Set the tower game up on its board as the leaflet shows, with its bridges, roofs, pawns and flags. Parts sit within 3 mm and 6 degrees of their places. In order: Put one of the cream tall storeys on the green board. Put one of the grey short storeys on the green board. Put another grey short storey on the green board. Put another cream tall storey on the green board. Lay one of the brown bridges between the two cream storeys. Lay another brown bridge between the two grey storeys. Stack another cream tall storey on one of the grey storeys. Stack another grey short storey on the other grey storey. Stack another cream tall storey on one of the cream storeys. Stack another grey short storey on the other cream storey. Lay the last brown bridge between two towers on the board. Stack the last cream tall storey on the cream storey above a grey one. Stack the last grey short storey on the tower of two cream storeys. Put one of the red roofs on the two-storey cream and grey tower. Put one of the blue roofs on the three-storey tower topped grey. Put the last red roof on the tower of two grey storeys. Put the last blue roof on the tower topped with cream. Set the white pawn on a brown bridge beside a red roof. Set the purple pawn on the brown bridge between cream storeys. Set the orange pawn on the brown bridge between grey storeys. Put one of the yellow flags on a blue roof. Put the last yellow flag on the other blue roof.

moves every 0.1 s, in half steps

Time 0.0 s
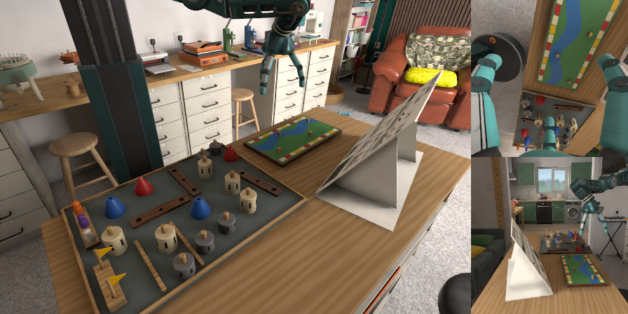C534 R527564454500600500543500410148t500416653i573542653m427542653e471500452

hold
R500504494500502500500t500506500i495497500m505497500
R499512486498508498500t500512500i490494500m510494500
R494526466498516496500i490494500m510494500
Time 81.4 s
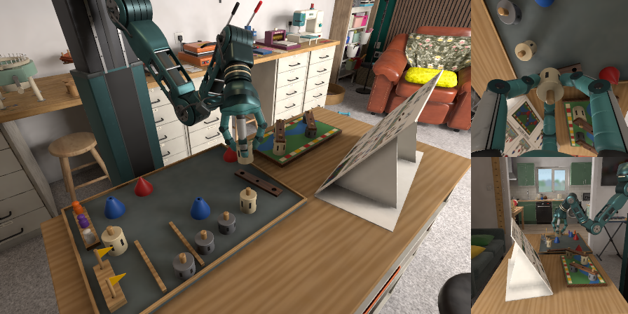C534 R503580385510599489502510599035t500476652i523513652m478513652e463576433

R587492596500496492500t500507497i491494496m508496497
R589494596502496492500
R589496598504496492500i491494496
R587498600504496492500i491494496
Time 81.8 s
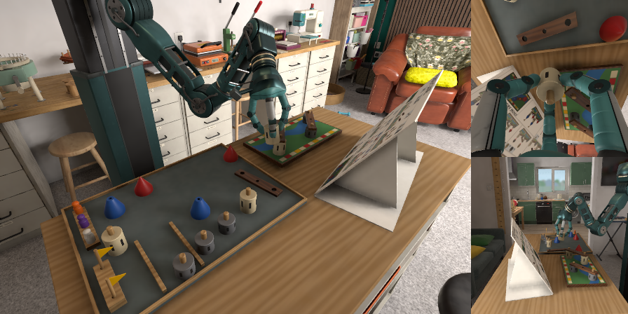C534 R522579406517598490500510600035t500475652i523513652m478513652e472574445

R587500598504496496500
R587502596506496500500
R589502596506496504500
R589506598506496506500t500509497i489493495m510494496
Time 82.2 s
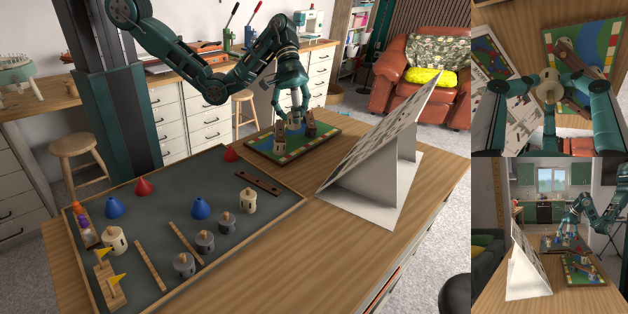C534 R541579427517598494498507600035t500475652i523513652m478513652e481567456

R589508598508496508500t500510496i487492494m512493495
R582512592507496512500t500511496i487491494
R572520577505498514500
R555526557505498516500i487492494
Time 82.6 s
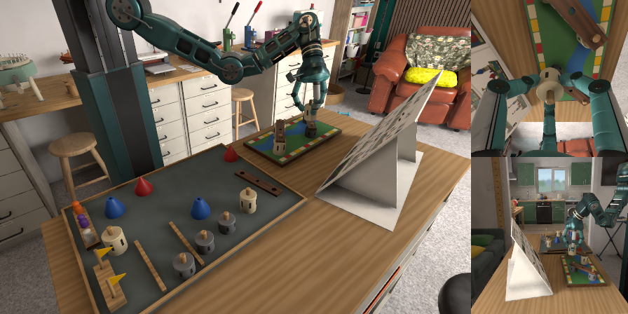C534 R558583447508600498495502600035t500476652i523513652m478513652e492552465

R529526531505498514500i487492494
R510522510502500510500
R500516498
R500508498t500509497i489493496m510494496
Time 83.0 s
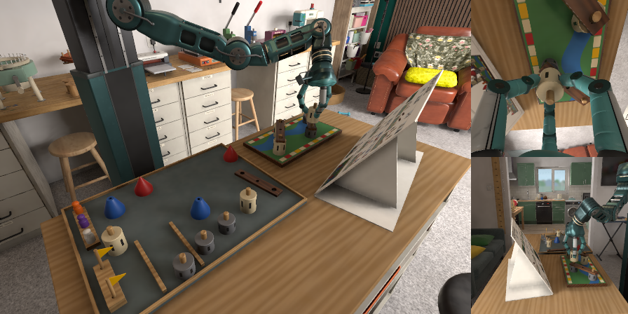C534 R562587451500600500495500600035t500476652i523513652m478513652e496544467

R500504498t500507498i491494497m508495497
Ri491494497
Ri491494496
Rt500508497i491494496
R498500500
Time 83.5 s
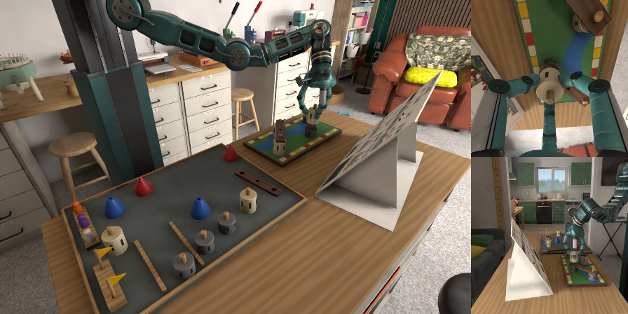C534 R562588451500600500495500600035t500475653i523513652m477513652e496544467

R498504500500498500500
R500508500
R500510500
R500510500
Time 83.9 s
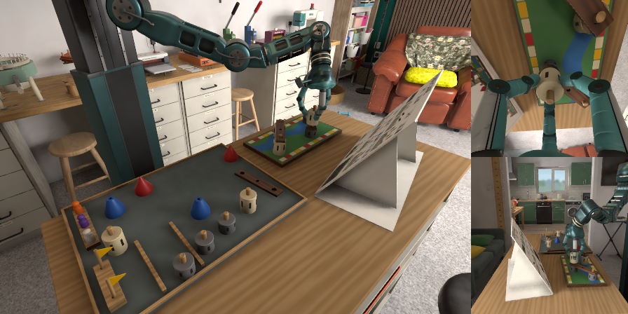C534 R561589451500600500494500600035t500475652i523513652m477513652e496545467

R500510500
R500508500
R500508502i491493496
R500510502i491493496
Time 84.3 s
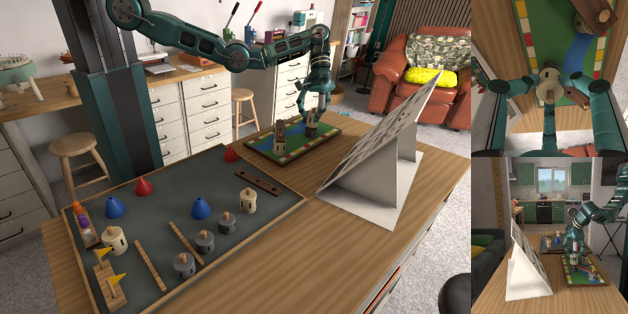C534 R562592451500600500494500600035t500475652i523513652m477513652e495546467

R500510500i491493496
R500512500500500502500i491493496m509495496
R500500500500500500500t500510496i489492495m511493495
Ri489492495
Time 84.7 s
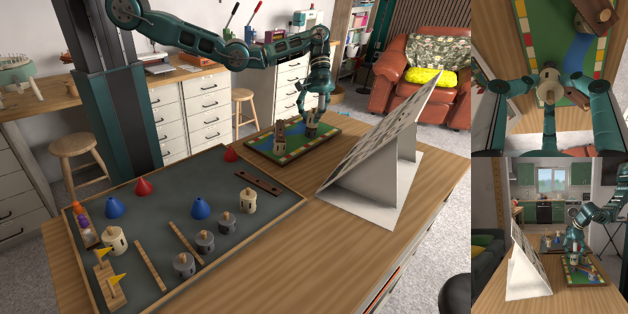C534 R561592451500600500494500600035t500475652i523513652m477513652e496545467

Ri489492495
Ri489492495
Ri489492495
Ri489492495
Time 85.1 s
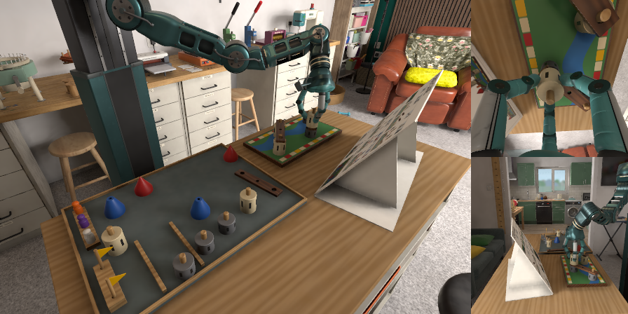C534 R561592451500600500494500600035t500476652i523513652m478513652e495546467

R500500500500500502500t500506498i493495497m507496497
R500500500t500501500i499499500m501499500
Rt500499500i501500500m499500500
Rt500498500i501501500m499501500
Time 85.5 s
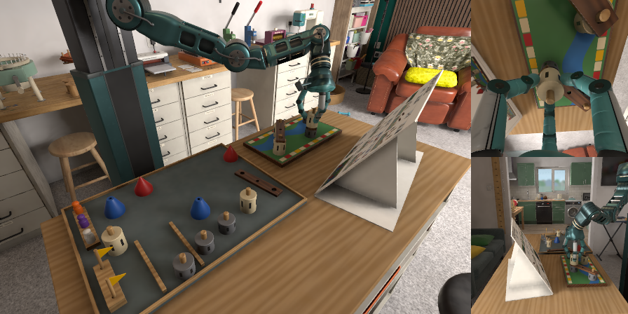C534 R562592451499600500494500600039t500473653i524514652m476514652e496545467

Rt500498500i502501500m498501500
Rt500498500i502501500m498501500
Rt500494500i505503500m495503500
Ri503502500m496502500
hold
